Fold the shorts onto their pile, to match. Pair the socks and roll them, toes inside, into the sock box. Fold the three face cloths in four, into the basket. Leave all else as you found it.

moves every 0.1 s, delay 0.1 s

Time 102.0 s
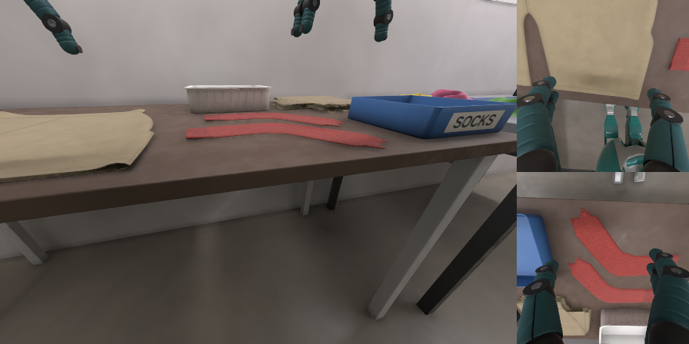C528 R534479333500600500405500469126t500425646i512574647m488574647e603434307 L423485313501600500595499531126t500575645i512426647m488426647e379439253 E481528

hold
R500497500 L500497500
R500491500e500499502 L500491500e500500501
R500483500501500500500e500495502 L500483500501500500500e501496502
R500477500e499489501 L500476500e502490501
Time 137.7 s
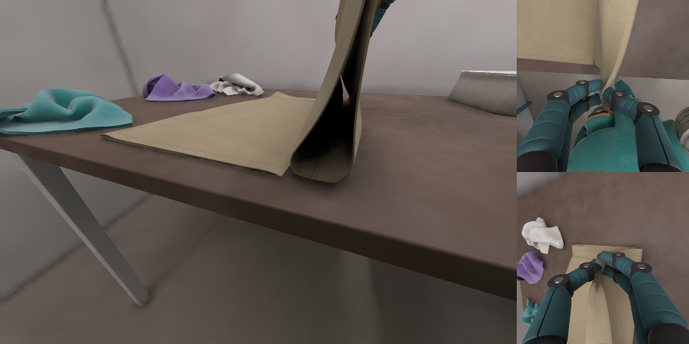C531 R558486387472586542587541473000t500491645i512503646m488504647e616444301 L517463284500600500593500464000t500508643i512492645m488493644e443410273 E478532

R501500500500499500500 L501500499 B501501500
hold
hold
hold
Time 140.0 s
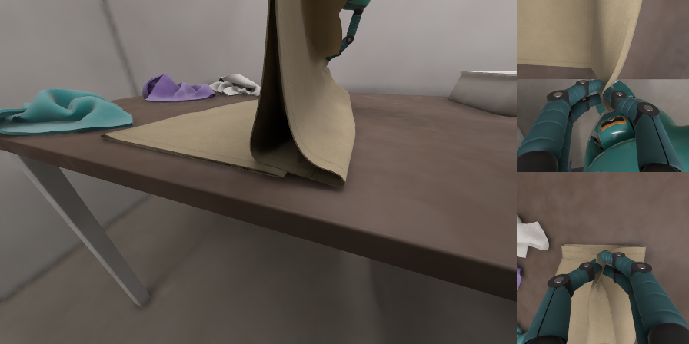C531 R548491391492595531593518467000t500491645i512503646m488505647e600452317 L501474292514599494592485464000t500508643i512492645m488493644e420422276 E478532

R485509506497501494500 L475517511499500496500
R485509506497501494500 L476516511499500496500
R485509506497501494500 L477516510499500496500
R487508505497502494500 L479515510498500496500
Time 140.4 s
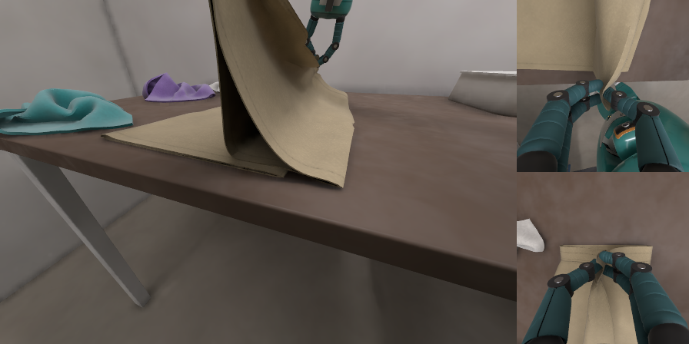C531 R542495394501597526593508465000t500491645i512503646m488505647e590454323 L491481297520598492591478465000t500508643i512492645m488493644e409430274 E478532

R487508505497501494500 L480515509498501496500e481512493
R488509505498501494500 L480515509499500496500e480514492
R488508505499501495500 L480515508499500496500t500482490e482516493
R488509505499501496500 L480516509498500496500e484514493
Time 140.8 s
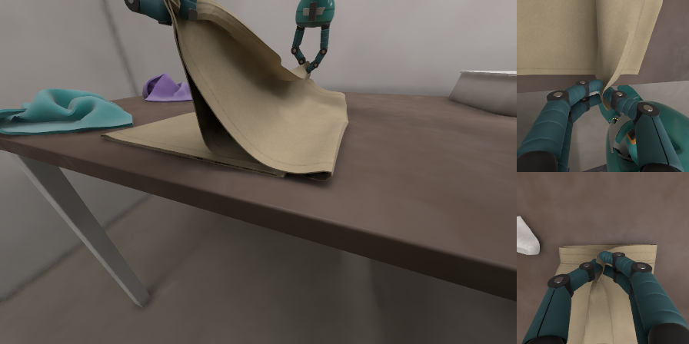C531 R537499396510597523593499463000t500491645i512503646m488505647e580455327 L482487301526596490589472465000t500508643i512492645m488493644e401437271 E478532

R488509505499500496500 L480517510499500497500e485514493
R487511505499500496500 L479518510499500497500e485516493
R486511505499500496500 L479519510499500496500
R486511505499501496500 L478519510499500496500
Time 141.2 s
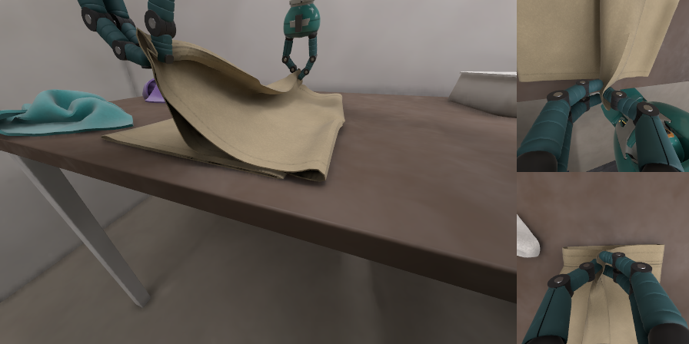C531 R532504398516597521593493463000t500491645i512503646m488505647e571457329 L473495305531594488588466466000t500508643i512492645m488493644e394444268 E478532

R487510505499501496500 L479518510499500497500
R488511505499500496500 L479518510498500497500
R488511505499500496500 L480518509498500496500
R488510505499501496500 L480517508499500496500
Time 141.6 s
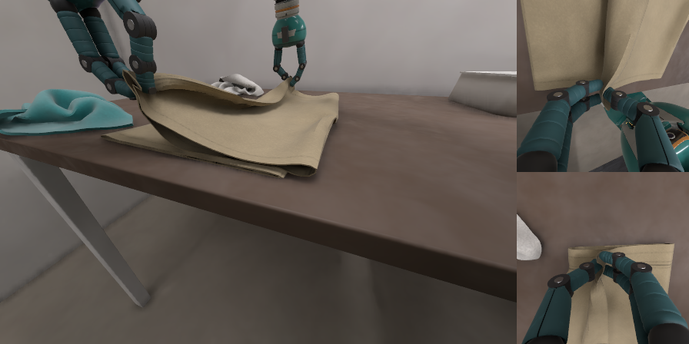C531 R527508400522596519592487462000t500492645i512503646m488505647e560459330 L464503309536592485586461467000t500508643i512492644m488493644e390451265 E478532

R488509505499501496500 L481516508499500497500
R489509504499500496500 L484515508499500497500
R491508504500500495500 L486514507499500497500
R492507503500501495500 L488511506499500497500
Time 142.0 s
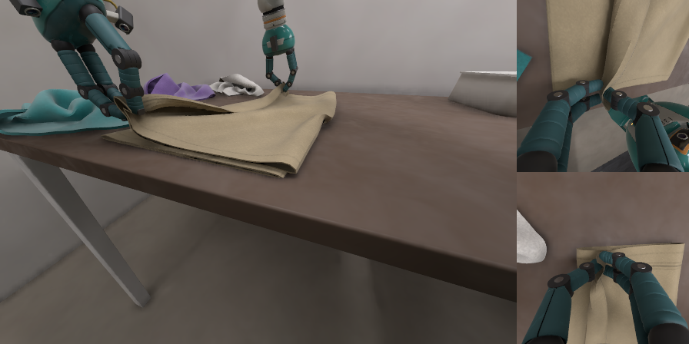C531 R522512402528594517590480462000t500492645i512503646m488505647e549460330 L457510313541590484583456467000t500508643i512493644m488493644e387456263 E478532

R493505502499501496500 L489509504499500497500
R496504502499500496500 L492507503499500496500
R497502502499500496500 L496504502499499496500
L498501501
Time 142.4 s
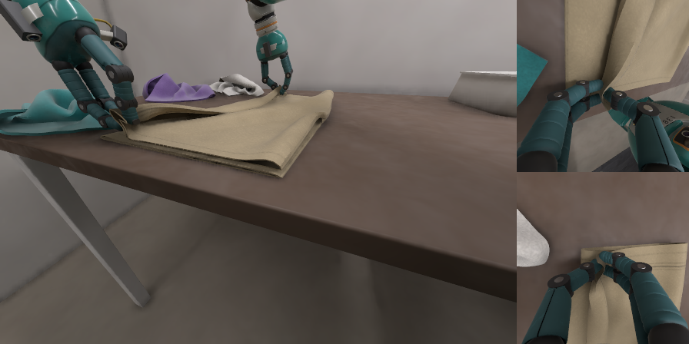C531 R520513403534593515589474461000t500492645i512503646m488505647e538460329 L454513314546587482581451468000t500508643i512493644m488493644e386459262 E478532

R499500500
L500500500
hold
hold
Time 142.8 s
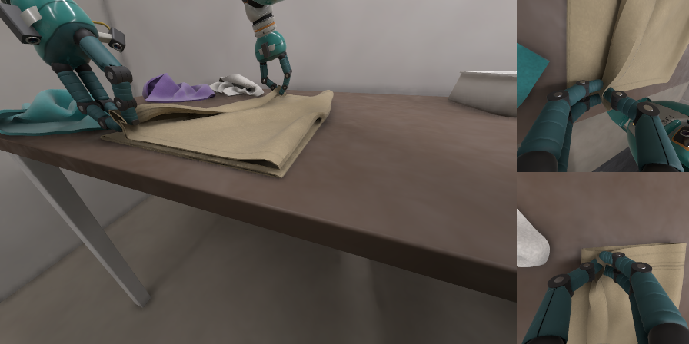C531 R520513403534593515588474461000t500492645i512503646m488505647e537460329 L454513314546587482581450469000t500508643i512493644m488493644e386460262 E478532

hold
R500500500500500501500t500522488m500483491 L500500501500501502500t500483491
R500500500501500502500t500515492i500490494m500489494 L499499501501501504500t500489494i500508497m500507497
R499499500501500502500t500502498i500503499m500502498 L499499501502500505500t500500499i500499500m500498500
R499499500501499502500t500493500i500512500m500510500 L499499500502500504500t500508502i500492502m500492502
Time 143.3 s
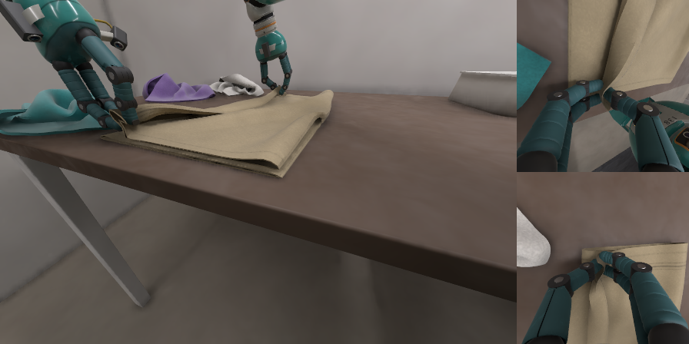C531 R520513403533593516589476461000t500492645i512504646m488506646e540460329 L454513315542589483583455467000t500508643i512492645m488493644e386458263 E478532

R498499501501499503500t500491501i500513501m500511500 L498499500502500504500t500510502i500491502m500491502
R499500501501500503500t500493502i500509501m500507501 L498499500501500505500t500511502i500491502m500490502
R499500500501500503500t500492501i500508501m500508501 L499499501501500505500i500493501
R500499500501500502500t500496500i500504500m500505500 L500499501502500505500t500504500
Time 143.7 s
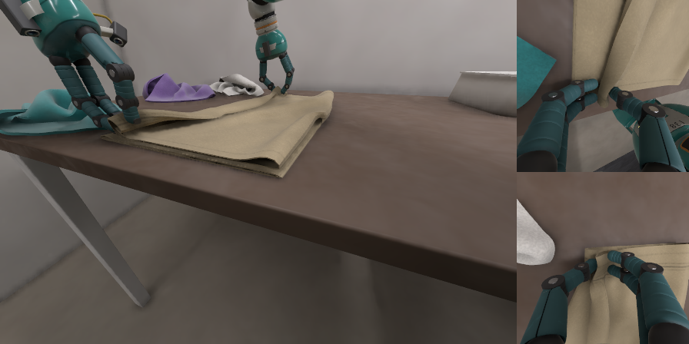C531 R519513403529594518590480462015t500483646i512516647m488515647e544460330 L453513315536592485586461467019t500519645i512483647m488483646e387456263 E478532

R499499500501500502500t500494500i500506500m500507500 L500499500502500504500t500504500i500495500m500496500
R498499500501499502500t500497500i500503500m500504500 L499500500502500504500i500496500m500496500e502492502
R499499501501499502500t500494500i500506500m500506500 L498500500502500505500t500505500i500495500m500495500
R500499501501500503500t500497500i500503500m500503500 L499498501502500505500m500496500
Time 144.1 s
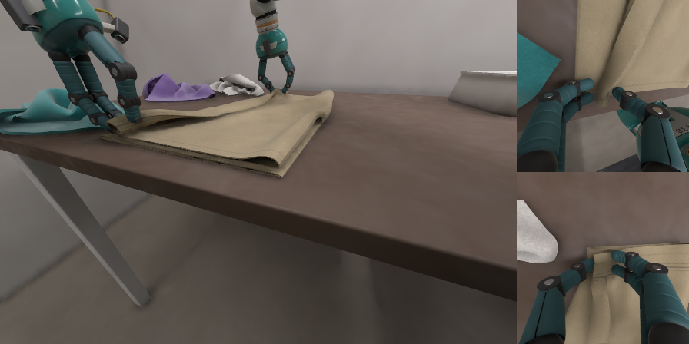C531 R519512403526595519591483462026t500478646i512521647m488521647e546460330 L452512315530595488588468465028t500523645i512478647m488478647e388453264 E478532

R499499500501500503500t500494500i500506500m500506500 L499499500502500505500t500505500i500495500m500495500
R499500500501500502500 L499500500502500504500
hold
R500500500 L499500501500500501500
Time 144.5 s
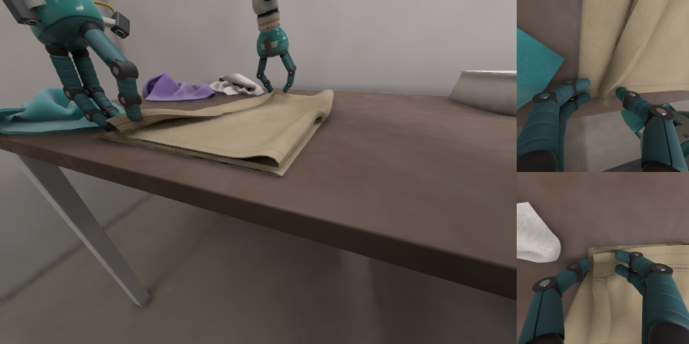C531 R518512403523595521591486462037t500472646i512527647m488526647e549460331 L452512315525597491590474465037t500528645i512474647m488474647e388451264 E478532

L500500500
hold
R500499500500500501500 L500499500
R500496498500499505500 L501496501502500504500
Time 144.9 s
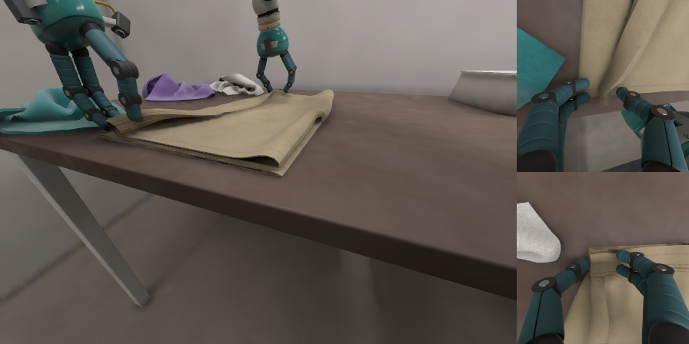C531 R518512403522595521591487462038t500472646i512527647m488527647e549460331 L452512315524597491590474465038t500528645i512473647m488473647e389451264 E478532

R500492496499499509500 L502492501504500509500
R502488494498499510500 L504488501504500511500
R500485491498499510500 L504485502504500511500
R499486489498499511500 L504486503504500511500
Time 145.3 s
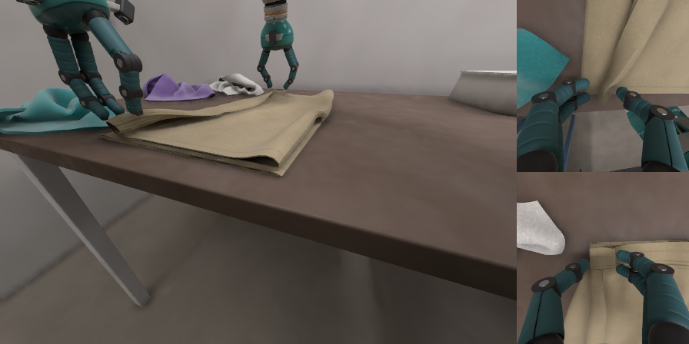C531 R518507401509598519593499463038t500472646i512527647m488527647e559459331 L453507316510599496593489464038t500528645i512473647m488473647e392445267 E478532

R498489487498499511500 L505490503504500511500
R496494482498499511500 L509495504504500512500
R494498477499499512500 L512498505505500513500
R492500471500499513500 L516500505505500513500
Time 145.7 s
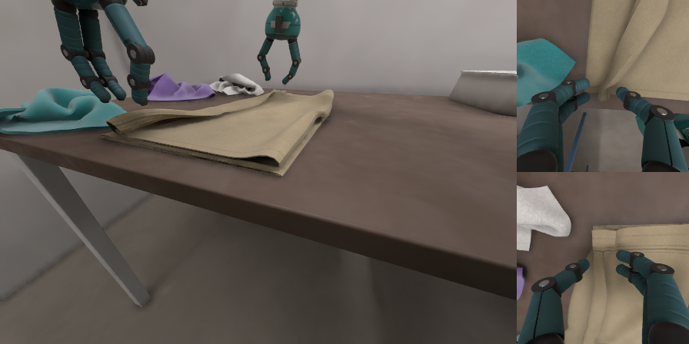C531 R516504393492598518593514465038t500472646i512527647m488527647e571460329 L456504318492600503593509464038t500528645i512473647m488473647e400440272 E478532

R490500464500499513500 L520500506505500513500
R488500460500499513500 L523501507505500513500
R487500459500499513500 L524501507506500513500
R487500460500498513500 L523501506505500513500
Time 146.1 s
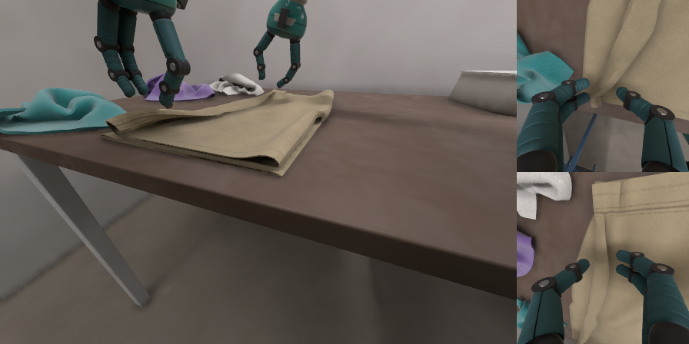C531 R510505377473594519589532466038t500472646i512527647m488527647e587464324 L465504321473596511589529465038t500528645i512473647m488473647e415437280 E478532

R488500464500498513500 L521501506505500513500
R491501471500499513500 L517502504505501513500
R494502478499499512500 L513502503505501512500e533495507
R496504485499499508500 L507504502503500507500
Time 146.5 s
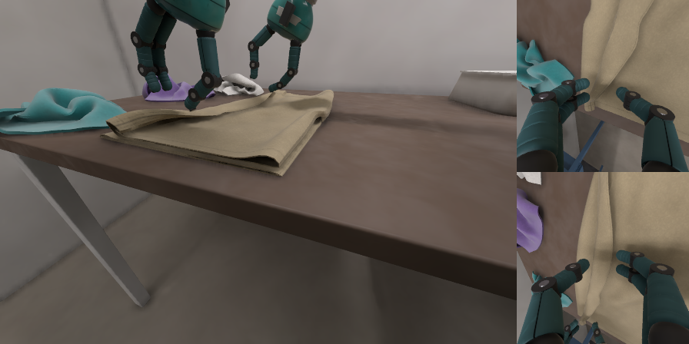C531 R505505364456588519582548468038t500472646i512527647m488527647e597466319 L472505323455588518582548468038t500528645i512473647m488473647e431436284 E478532

R497506491 L504507501
R497510494 L501511500500500500500
R498513495 L501513500
R499512496 L502512500
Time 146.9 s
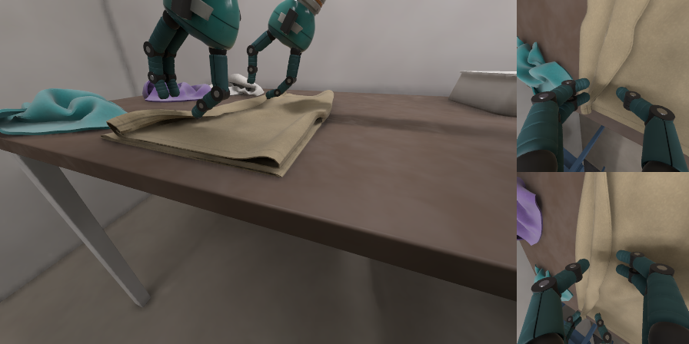C531 R504509361454587519581550468038t500472646i512527647m488527647e599467317 L473509323454587518581550468038t500528645i512473647m488473647e433438285 E478532

R499509498 L501508500
R498505500 L498504501
R495502501 L495502502
R491500503 L492500503
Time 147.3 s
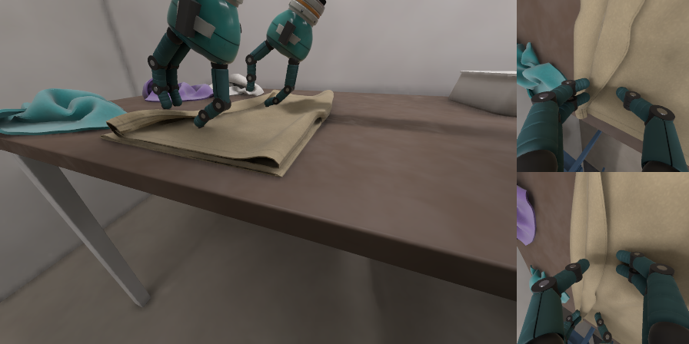C531 R503511360453587518580550468038t500472646i512527647m488527647e598469318 L472512323454587519581550468038t500528645i512473647m488473647e433439285 E478532

R487500505 L488500504
R484499507 L485500505
R482500507 L483500506
R481500507 L482500507
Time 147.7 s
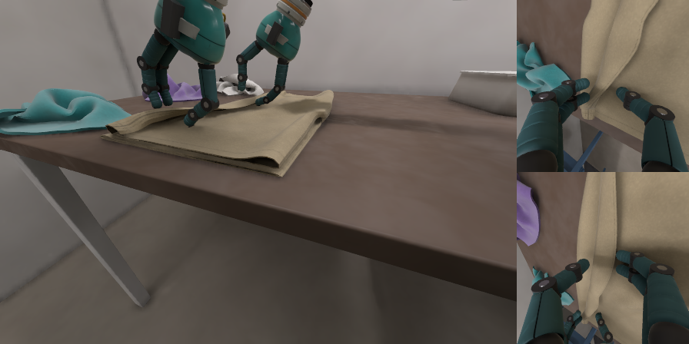C531 R497511363453587518581550468038t500472646i512527647m488527647e591471321 L466511326454587519581550468038t500528645i512473647m488473647e428439284 E478532

R482500507 L483500506
R489499505 L490500504
R496500502
R500500500 L500499500
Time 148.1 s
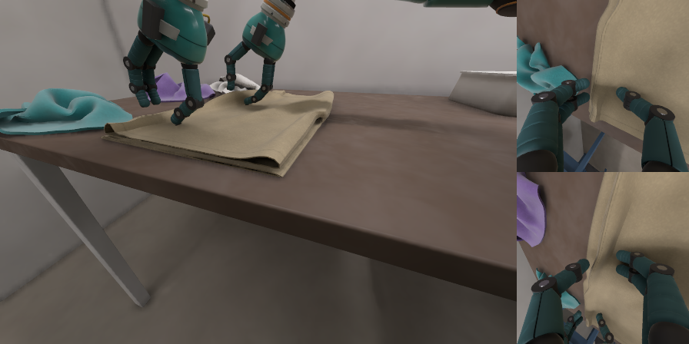C531 R492511365454587518581550468038t500472646i512527647m488527647e586472323 L462512327454587518581550468038t500528645i512473647m488473647e425439283 E478532

hold
hold
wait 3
R500497500m500501500 L499497501t500501500i500499500m500499500
R500492500t500499500i500501500 L498493502m500498500
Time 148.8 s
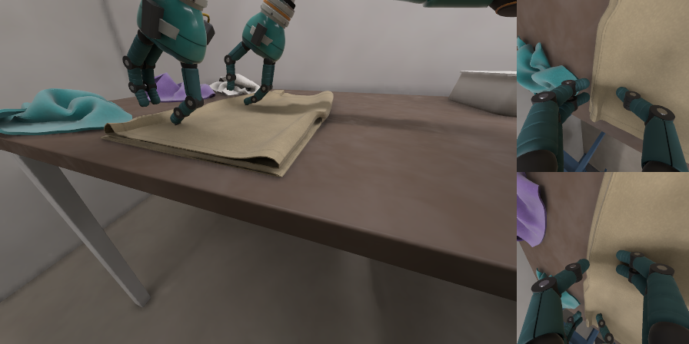C531 R492511365454587518581550468038t500472646i512527647m488527647e586472323 L462511327454587519581550468038t500528645i512473647m488473647e425439283 E478532

R501487501 L497487502
R501484501t500498500i500502500m500501500 L496484502t500501500i500498500
R501483501m500501500 L496483503t500501500
R501484501i500502500m500502500 L496484504500499500500t500502500m500499500
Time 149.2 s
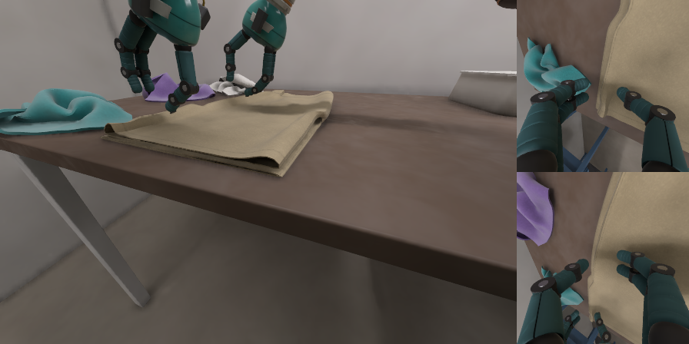C531 R492505365453587519581550468041t500470646i512529647m488528647e586469324 L460505329454587519581550468041t500529646i512471647m488471647e424436282 E478532

R503485500498504498500 L495485505500496497500
R504487500496509496500t500499500m500502500 L495487505500493494500t500502500i500499500m500498500
R507487500495511495500 L495487506500491493500
R510488500495511494500t500498500i500501500 L496487508500491493500i500498500m500498500
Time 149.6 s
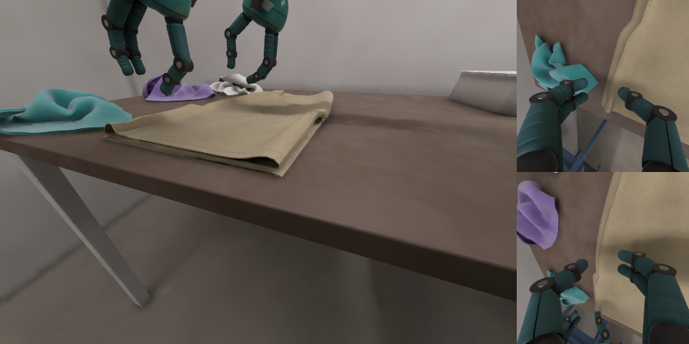C531 R494498365460589519579545458043t500469646i512530647m488530647e584465325 L458499331459590515587544476044t500531646i512470647m488470647e421434281 E478532

R513487500495510494500m500501500 L496487510500491494500t500501500
R515486499495510495500i500502500m500502500 L496487510500491493500t500501500i500498500
R517487499495511495500 L496487511500491493500m500499500
R519487499495511495500t500498500i500502500 L496487511500491493500t500502500m500498500
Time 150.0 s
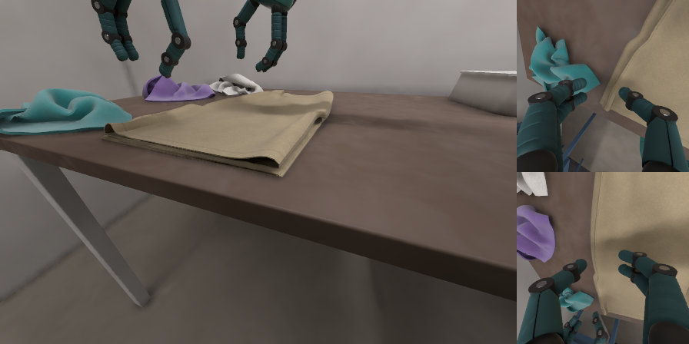C531 R501493365470594518574535442046t500468646i512531647m488531647e584460325 L457493335467594509593534488046t500532645i512469647m488469647e420433280 E478532

R520487499494511495500m500501500 L496487512500491493500i500499500
R520488499494510495500i500502500m500501500 L496488512500491493500t500502500i500498500
R520489499495510494500m500501500 L496489512500491493500
R521489499495511494500t500499500m500502500 L496489512500491493500m500499500
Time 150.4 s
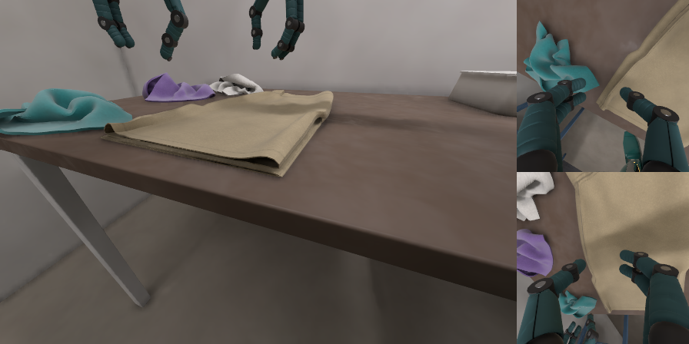C531 R510487364479597514566524429049t500466646i512533647m488532647e585456325 L455488340476597505597524501049t500534645i512467647m488467647e420433280 E478532

R520489499495511495500 L497489512500491493500t500501500
R519490498495510495500t500498500i500502500m500502500 L498490511500491494500t500502500i500498500m500498500
R518492499495510494500 L498492510500491494500
R516493500495511494500t500498500m500502500 L497493509500491493500t500502500m500498500
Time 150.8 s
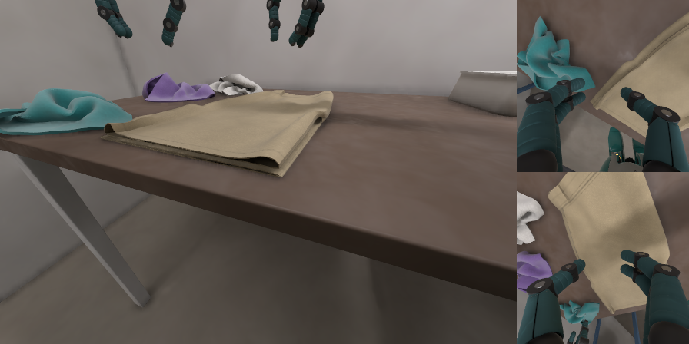C531 R518483363489599509555514418052t500465646i512534647m488534647e586453324 L454483345485599502598514514052t500535645i512466647m488466647e422433281 E478532

R513494499495511495500e498488500 L497494508500491493500
R510495499495510495500t500498500i500502500e499484499 L498495506500491493500i500498500m500498500
R507496500495510495500m500501500e496485500 L499496504500491493500t500501500
R504498500495510495500e493488501 L499498503500491493500i500499500e497500499
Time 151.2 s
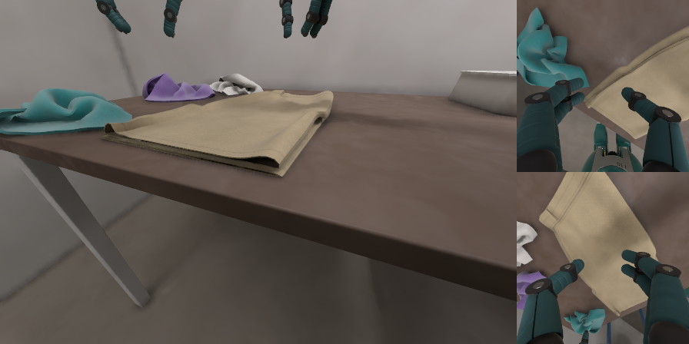C531 R523481363497600503542504409055t500463646i512535647m488535647e585447324 L454481347496600500596504527055t500536645i512464647m488465647e422434281 E478532

R502500500497506497500e495492501 L499499502
hold
R500499500500500500500 L500497500501500500500
hold
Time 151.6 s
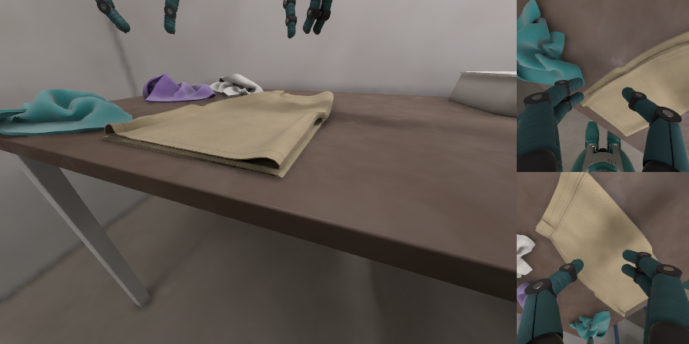C531 R524481363500600500537500407056t500463646i512536647m488535647e584445324 L454481348500600500595500532055t500537645i512464647m488464646e422433281 E478532

hold
L500500500 E502503
E517520
E542548
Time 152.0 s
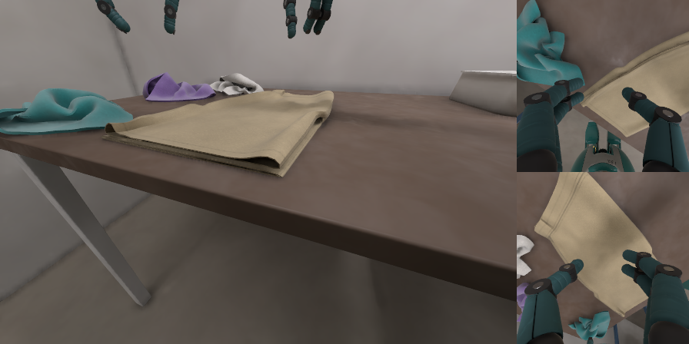C533 R526481363500600500535500406056t500463646i512536647m488535647e586445323 L456480348500600500595500530055t500537645i512464647m488464646e422433282 E479533

E566576
E578589
E569580
E545551
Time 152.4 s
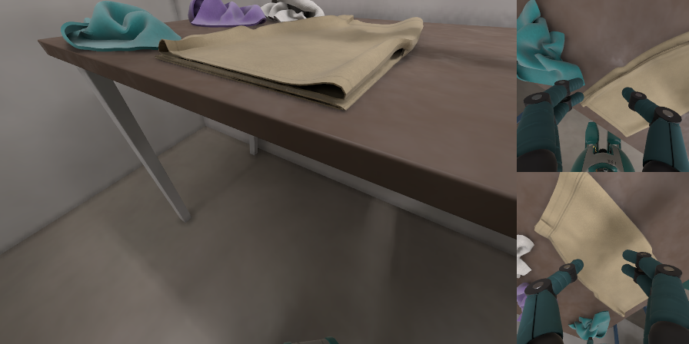C552 R564474354500600500507500400056t500463646i512536647m488535647e609438298 L493474361500600500600500501055t500537645i512464647m488464646e441426307 E496552

hold
hold
hold
hold
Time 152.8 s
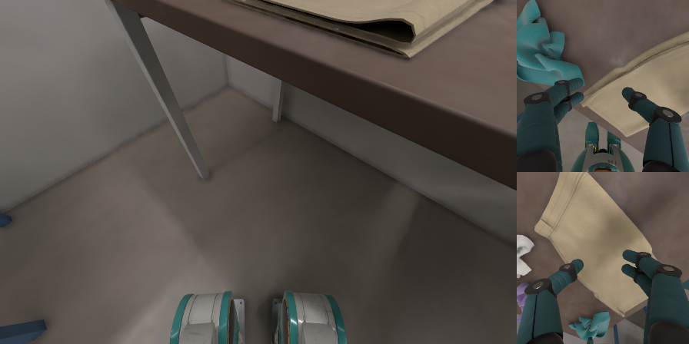C557 R573472350500600500499500400056t500463646i512536647m488535647e614437291 L503472362500600500600500493055t500537645i512464647m488464646e447425313 E500557

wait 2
E500497
E500480
E500449
E500415
E500389
